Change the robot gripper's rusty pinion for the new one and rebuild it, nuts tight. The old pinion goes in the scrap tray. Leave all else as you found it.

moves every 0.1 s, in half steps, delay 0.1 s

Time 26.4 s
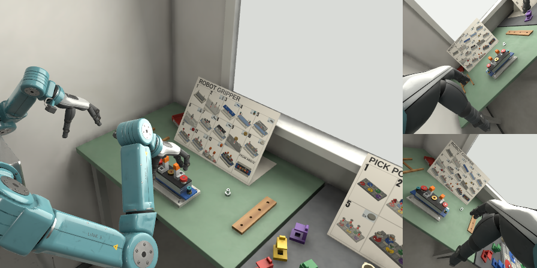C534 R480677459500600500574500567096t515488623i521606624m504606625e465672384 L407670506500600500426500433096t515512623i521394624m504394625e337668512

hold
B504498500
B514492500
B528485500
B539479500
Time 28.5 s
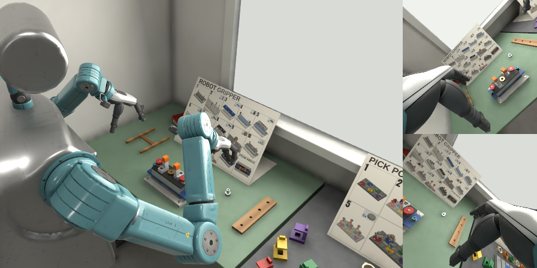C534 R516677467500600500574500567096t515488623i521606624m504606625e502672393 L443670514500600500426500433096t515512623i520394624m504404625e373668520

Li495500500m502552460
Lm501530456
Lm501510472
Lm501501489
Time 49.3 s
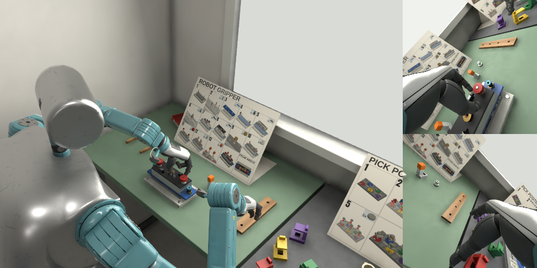C534 R536714445500600500574500567096t515488623i521606624m504606625e511711372 L490718507499600500407499464017t515476624i515431625m506457574e406676538

L527498468
L519498456i500499500
L521498453t507497500
L491498454t511491500e513502494
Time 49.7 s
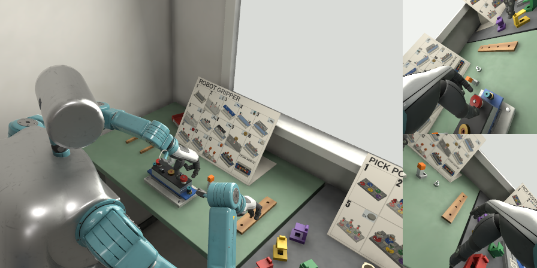C534 R536714445500600500574500567096t515488623i521606624m504606625e511711372 L494717500499600500407499464026t510485625i515431625m506457574e413677535

L455500467t509487499e482502509
L451502503t502495500
L473502532t499500500
L479500545t498502500
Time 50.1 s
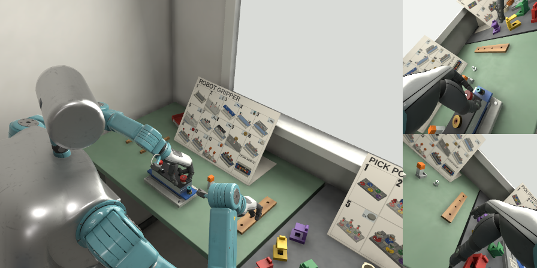C534 R536714445500600500574500567096t515488623i521606624m504606625e511711372 L488717498500600500406500465017t517474624i516427626m506457575e408677537

L476500553t498502500
L509502544i499509499
L552498528i500507499
L553498496i500502500
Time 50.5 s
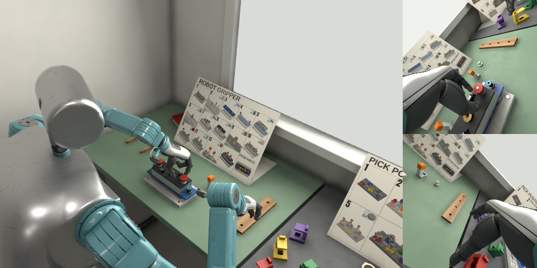C534 R536714445500600500574500567096t515488623i521606624m504606625e511711372 L490717507499600500407499464017t515476624i515431625m506457574e406676538

L527500468i500499500e537498485
L519500454i500499500e537500483
L522500449t508496500e538502479
L491502450t512491500e511506492
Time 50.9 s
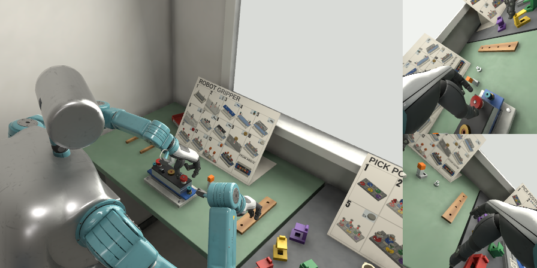C534 R536714445500600500574500567096t515488623i521606624m504606625e511711372 L495717500499600500407499464027t509486625i515431625m506457574e414676535

L451502466t511486499
L447502504t503495500
L472498534t499500500
L479500545t497502500
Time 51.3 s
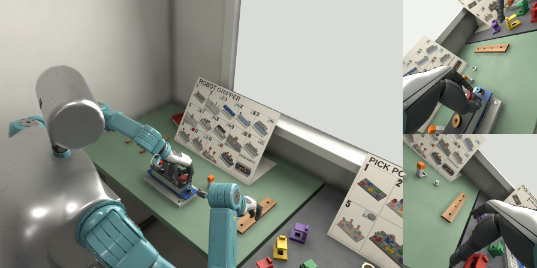C534 R536714445500600500574500567096t515488623i521606624m504606625e511711372 L488717498500600500406500465017t518474624i517427626m506457575e408677537

L476502551
L507500544i499509499
L552498528i500509499
L553498498i500502499
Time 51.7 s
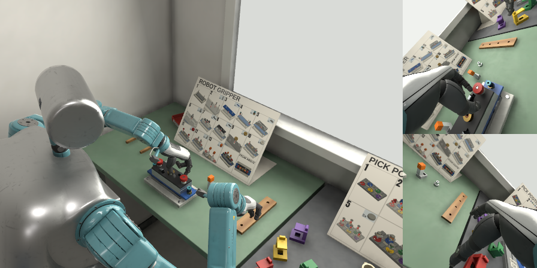C534 R536714445500600500574500567096t515488623i521606624m504606625e511711372 L490717507499600500407499464016t515475624i515431625m506457574e406676538

L527498470i500499500e537496485
L521496455i500499500e539496484
L524498451t508496500
L493498454t511490500
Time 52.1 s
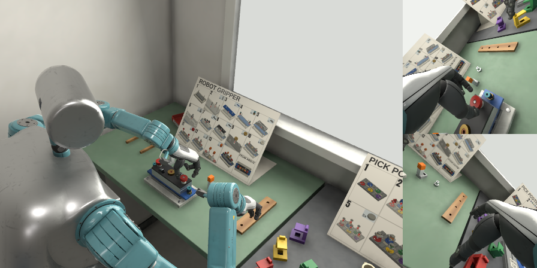C534 R536714445500600500574500567096t515488623i521606624m504606625e511711372 L495717500499600500407499464026t510485625i515431625m506457575e414676535

L452500468t509487499
L449500500t502496500
L471500530t499500500
L479500543t497502500
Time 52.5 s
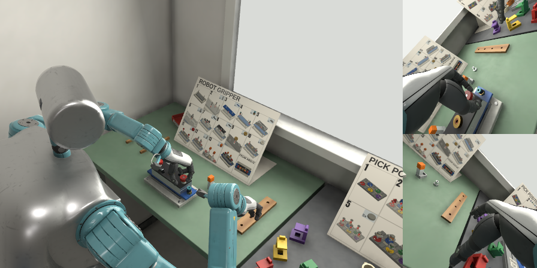C534 R536714445500600500574500567096t515488623i521606624m504606625e511711372 L488717498500600500406500465017t517474624i516428626m506457575e409677537

L476502551
L507504546i499508499
L550504530i500509499e523490493
L553502498i500502500
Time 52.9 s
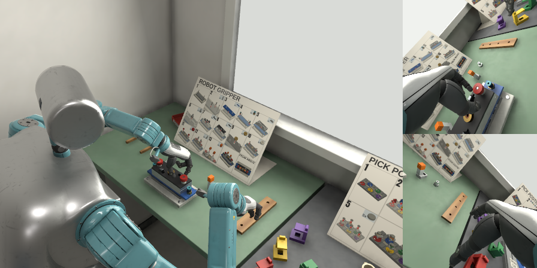C534 R536714445500600500574500567096t515488623i521606624m504606625e511711372 L490717507500600500407500464017t515476624i515431625m506457574e406676539

L527500468
L519498454i500499500
L522500451t508496501
L491500456t512490500
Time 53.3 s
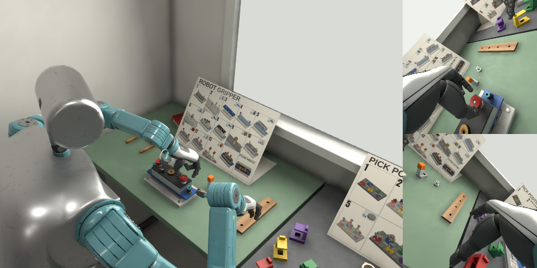C534 R536714445500600500574500567096t515488623i521606624m504606625e511711372 L495717500499600500407499464026t510485625i515431625m506457574e414676535

L450500472t510487499
L447500504t502496499
L471498530t499500500
L477498545t497502500e458488522
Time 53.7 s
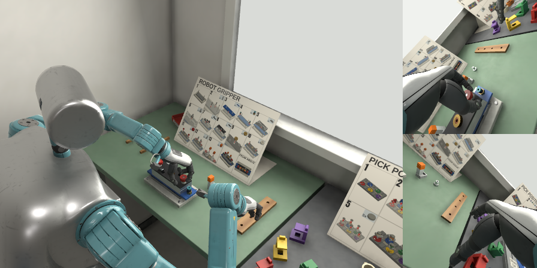C534 R536714445500600500574500567096t515488623i521606624m504606625e511711372 L488717498500600500406500465017t517474624i517426626m506457575e408677537

L468498550e452486523
L471500530i499510499
Li500510499
L502500500i500502500
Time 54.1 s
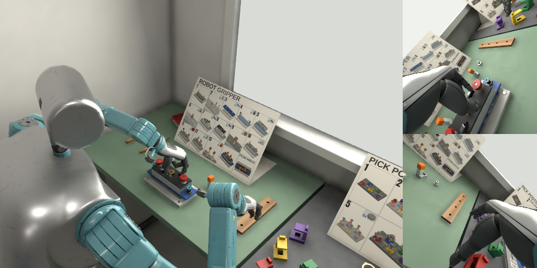C534 R536714445500600500574500567096t515488623i521606624m504606625e511711372 L483716505500600500407500464016t515475624i515432625m506457574e401676540

hold
Li500498500
hold
hold
L536500516
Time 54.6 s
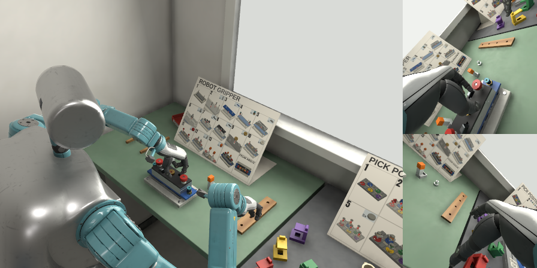C534 R536714445500600500574500567096t515488623i521606624m504606625e511711372 L483716505500600500407500464017t515476624i515431625m506457575e402676540

L565500524
L555502498
L528502466
L521500453
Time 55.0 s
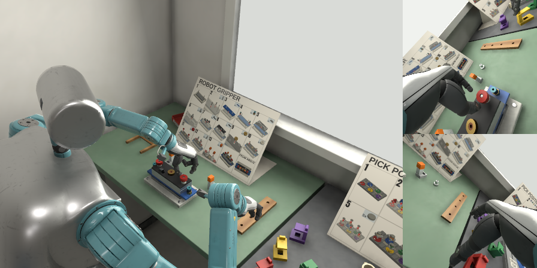C534 R536714445500600500574500567096t515488623i521606624m504606625e511711372 L493717506499600500407499464018t511477624i515431625m506457575e410676537

L522498449t507498501
L491498454t511492501e511500494
L452498468t510487500e480500511
L449498502t503495499
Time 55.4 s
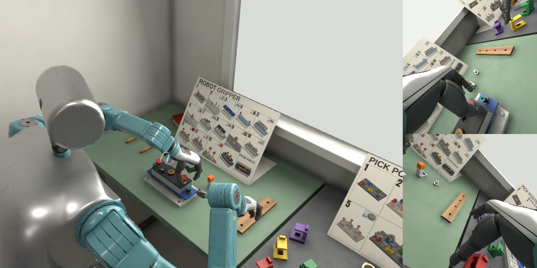C534 R536714445500600500574500567096t515488623i521606624m504606625e511711372 L492716497499600500407500464018t515477625i515431625m506457575e412676536

L473500532t499500499
L481502546
L474504549i499505499
L506504541i499509499
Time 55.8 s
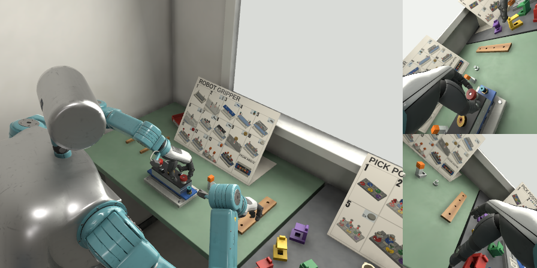C534 R536714445500600500574500567096t515488623i521606624m504606625e511711372 L486716503500600500407500464020t516475624i515424626m506457575e404676539

L548502528i500509499
L551500498i500502500
L527500468i500499500
L521500455e539498482
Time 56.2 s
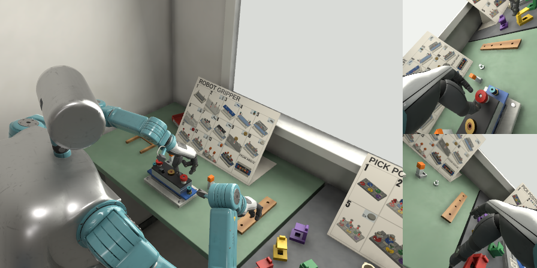C534 R536714445500600500574500567096t515488623i521606624m504606625e511711372 L492717506499600500407499464018t511478624i515432625m506457574e410676537

L526500451t507496501
L494500459t510491500
L452498472t506489500
L447498504t501497500
